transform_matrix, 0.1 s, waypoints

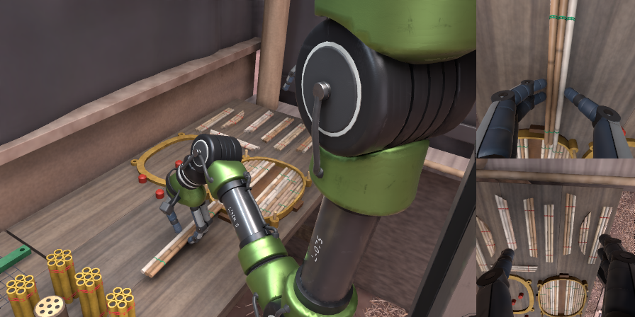R 362 -639 162, 0 0 -100, -100 0 0, 126, tips 0 -75 146, 12 74 147, -12 74 147. L 428 -6 40, 0 1 -100, 100 -8 0, 26, tips 0 22 145, 12 -22 146, -12 -21 147. Base. Camera 52 601 675, 34 -78 -53, -90 -43 5
right matrix: -0.003 -1.000 -0.001 0.362 -1.000 0.003 0.002 -0.639 -0.002 0.001 -1.000 0.162; gripper: 0.126; thumb: 0.000 -0.075 0.146; index: 0.012 0.074 0.147; middle: -0.012 0.074 0.147
left matrix: 0.084 0.996 0.000 0.428 0.996 -0.084 0.005 -0.006 0.005 0.000 -1.000 0.040; gripper: 0.026; thumb: 0.000 0.022 0.145; index: 0.012 -0.022 0.146; middle: -0.012 -0.021 0.147
base: 0.000 0.000 0.000

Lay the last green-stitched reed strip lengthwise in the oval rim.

right matrix: -0.006 -1.000 -0.001 0.361 -1.000 0.006 -0.002 -0.639 0.002 0.001 -1.000 0.161
left matrix: 0.072 0.997 -0.007 0.412 0.997 -0.072 0.008 -0.017 0.007 -0.008 -1.000 0.041; gripper: 0.012; thumb: 0.000 0.019 0.145; index: 0.012 -0.020 0.146; middle: -0.012 -0.018 0.146
base: 0.000 -0.001 0.000
